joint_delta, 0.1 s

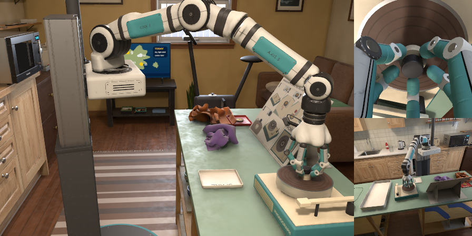R joints 44 67 54 -1 58 0, 561 -507 122, 0 0 -100, 72 -69 0, 39, tips 0 -27 146, 26 -9 146, 16 22 147, -16 22 147, -26 -8 147. Torso joints 788. Base. Camera -49 -1200 573, 27 90 -33, 96 -28 1

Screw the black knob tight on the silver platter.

R500501496501504239499t500500499i500499500m500499500r500500500l499500499 B500500500
